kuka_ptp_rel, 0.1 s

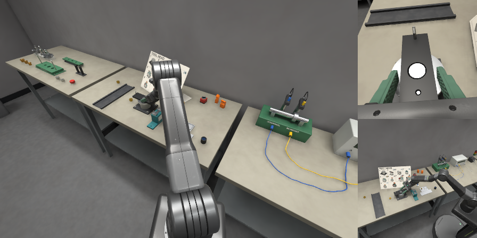R joints -20 70 43 63 42 93, 780 369 86, 33 75 -58, 92 -40 0, 62. Torso joints 539. Base. Camera -85 13 736, 72 10 -68, 14 -99 0

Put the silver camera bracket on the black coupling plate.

PTP_REL {A1 0.27, A2 -0.97, A3 0.93, A4 -0.02, A5 0.23, A6 -0.12}
